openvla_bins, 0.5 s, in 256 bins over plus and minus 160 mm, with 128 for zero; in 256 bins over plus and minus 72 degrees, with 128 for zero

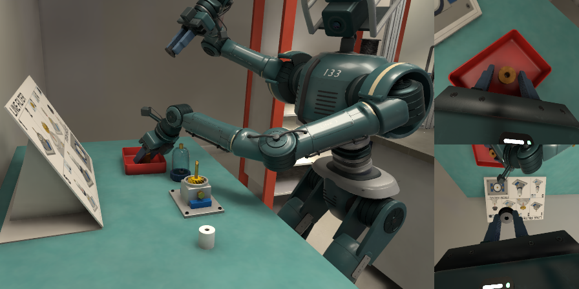R -121 -272 983, -63 77 -11, 57 36 -74, 26. L -226 40 1084, -59 58 57, 56 -21 80, 52. Base. Camera 405, 6 -95 -30

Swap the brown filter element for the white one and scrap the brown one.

128 128 128 128 128 128 0 140 65 94 128 124 127 120 128 128 128
